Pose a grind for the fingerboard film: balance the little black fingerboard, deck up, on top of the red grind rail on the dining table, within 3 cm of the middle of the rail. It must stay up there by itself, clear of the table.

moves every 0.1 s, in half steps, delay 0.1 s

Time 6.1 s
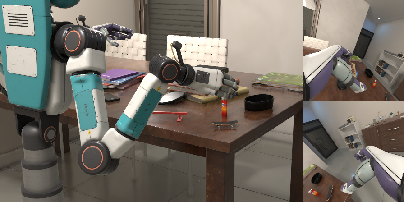C515 R553591632534546582592500462093t515490622i521603619m504605623r487605619l472601598e463635590 L472574765585540467453531417093t515510622i521397619m504395623r487394619l472399598e360619746

hold
Rm500499500
Ri498500500m500485501r500493502l500498501
Ri496500500m500461494r500464501l501481507
Ri495500500m501442477r501442485l504457503
Rm502449466r503439464l509440482
Rm502471471r504462462l509452467
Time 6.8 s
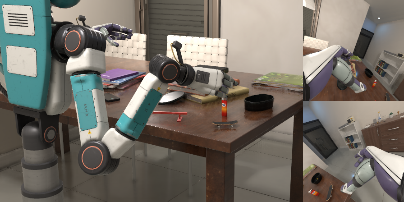C515 R553591632534546582592500461070t515490622i517603619m505547604r488547607l475558602e463635590 L472574765585540467453531417093t515510622i521397619m504395623r487394619l472399598e361619746

Rr503484472
Rm501497493l503493484
hold
R501500506496498497500t500504500i499497501r500500497l501499498
R503502517489492492500t500508500i499494502r500500498
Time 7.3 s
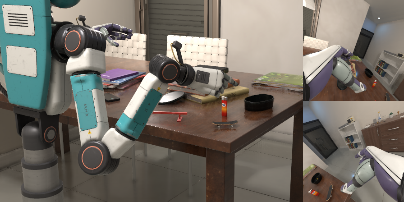C515 R553592633534547582592499462064t515491622i516603619m507536587r491532579l481533572e463635590 L472574765585540467453531417093t515510622i521397619m504395623r487394619l472398598e360619746

R504502529482488486500t500510500i499491503
R505504538477486483500t500511500i500490503
R506504540475484483500t500511500i500490502
R506504542475482483500t500511500i500489502
R505506544475482481500t500510500i500489501
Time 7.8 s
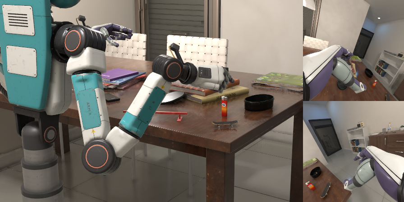C515 R555593643531558575595478478040t515507622i515588622m507536587r491532578l481532571e467633588 L472574765585540467453531417093t515510622i521397619m504395623r487394619l472399598e360619746

R507508544473484480500t500507500i500494501
R505508544473484482500t500505500i500496500
R505506544475482483500t500498500i500495500l501500499
R506508542475482481500t500509499i501482499m500499497r500499496l501500497
R506508542475484481500t500497500i500501500m499500500r500500499l501500500
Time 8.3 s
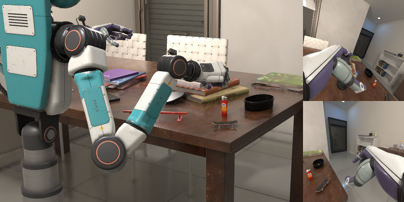C515 R556596655531570564591458502026t515514622i515575623m507536586r492531577l482532570e473630585 L472574765585540467453531417093t515510622i521397619m504395623r487394619l472399598e360619746

R505508544475484481500t500500499m500500501r500500501
R505510544475482481500t500498500i499509500
R505512544473482482500m500500501
R505512544473484482500
R503512544475484481500
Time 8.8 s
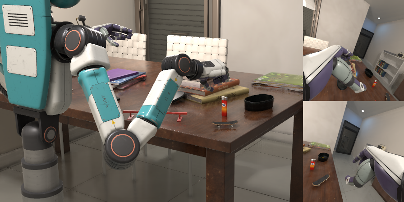C515 R558599665535578551581447526028t515515622i515579623m506536587r492531578l482532571e480626583 L472574765585540467453531417093t515510622i521397619m504395623r487394619l472399598e360619746

R504512542475482481500
R504512540475482483500
R504514540475484483500
R504516542475484481500
R504518540475482481500
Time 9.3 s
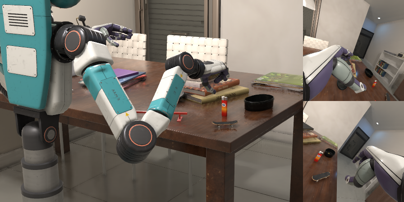C515 R559603677542582538564443551027t515515622i515579623m506536587r492531579l482532571e491620582 L472574765585540467453531417093t515510622i521397619m504395623r487394619l472398598e360619746

R503518537475482483500
R503518535475482483500
R503520535475482481500
R503522535475484481500
R501522533473484482500
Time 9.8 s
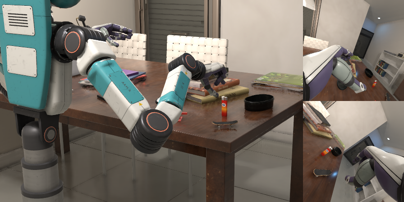C515 R561610688553581524542450576027t515515622i515579623m506536587r492531579l482532571e503612584 L472574765585540467453531417093t515510622i521397619m504395623r487394619l472399598e360619746

R502522531473482482500
R502524531475482481500
R502526529475482481500
R501528527475482483500
R501528525475484483500
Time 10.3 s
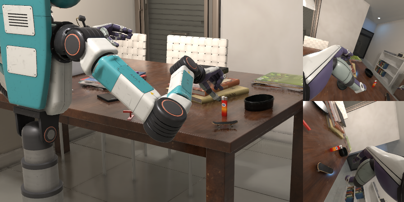C515 R562617696565575513520466592027t515515622i515579623m506536587r492531579l482532571e513605587 L472574765585540467453531417093t515510622i521397619m504395623r487394619l472399598e360619746

R501528523475484483500
R501532523475482483500
R500532520475482481500
R499534516475482481500
R500532512477484483500
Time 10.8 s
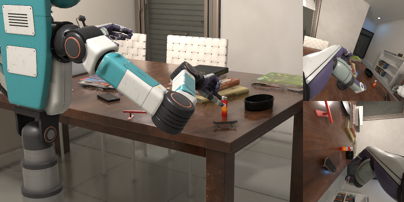C515 R563626701576565508500489599027t515515622i515579623m506536587r492531579l482532571e518602593 L472574765585540467453531417093t515510622i521397619m504395623r487394619l472399598e360619746

R500526510480488488500
R500524508487492491500
R498524508493494494500
R499520504
hold
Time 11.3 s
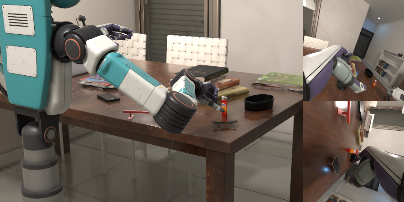C515 R563633704580559506492500600027t515515622i515579623m506536587r492531579l482532571e518604596 L472574765585540467453531417093t515510622i521397619m504395623r487394619l472399598e360619746

hold
hold
hold
R504512499
R508528500
R512542500
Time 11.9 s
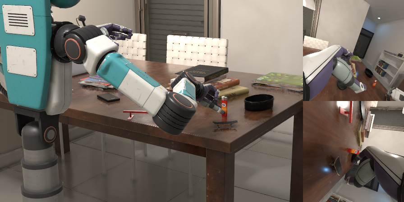C515 R564636704580559506492500600027t515515622i515579623m506536587r492531579l482532571e517605596 L472574765585540467453531417093t515510622i521397619m504395623r487394619l472399598e360619746

R516550501
R512544500
R508532500
R504520499
R504512499
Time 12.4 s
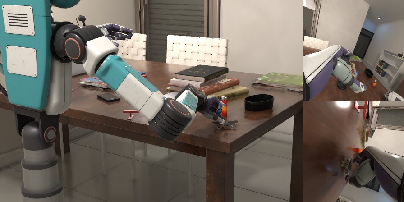C515 R567646704580559506492500600027t515515622i515579623m506536587r492531579l482532571e515609597 L472574765585540467453531417093t515510622i521397619m504395623r487394619l472398598e360619746

R502506500
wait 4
Rt500501500i500498500
Rt500505500i500495500
Rt500508500i500492500
Rt500510500i500490500
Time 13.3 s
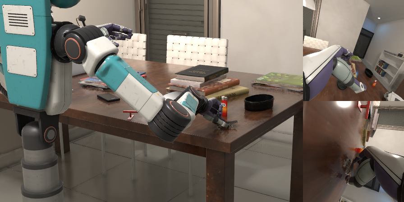C515 R568647704580559506492500600023t515518622i515576623m506536587r492531579l482532571e515610598 L472574765585540467453531417093t515510622i521397619m504395623r487394619l472399598e360619746

Ri500495500
Rt500507500i500494500
Rt500503500
Rt500499500
Rt500504498i501493499m500500498r500500498l500500499
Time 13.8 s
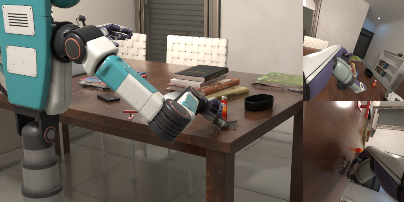C515 R568647704580559506492500600011t515526622i515568623m506536587r492531579l482532571e515610598 L472574765585540467453531417093t515510622i521397619m504395623r487394619l472399598e360619746

Rt501510497i502490498m500498496r500499496l501499496
Ri501491499m500498496l502499496
Rm500498496r500499496l502500496
Rm501498496r500499496l502500496
Rm501498496r500499496l501499496
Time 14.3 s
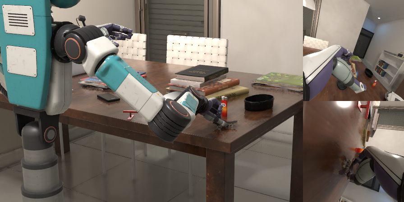C515 R568647704580559506492500600009t515526622i515567623m506534582r492530574l483531566e515610598 L472574765585540467453531417093t515510622i521397619m504395623r487394619l472399598e360619746

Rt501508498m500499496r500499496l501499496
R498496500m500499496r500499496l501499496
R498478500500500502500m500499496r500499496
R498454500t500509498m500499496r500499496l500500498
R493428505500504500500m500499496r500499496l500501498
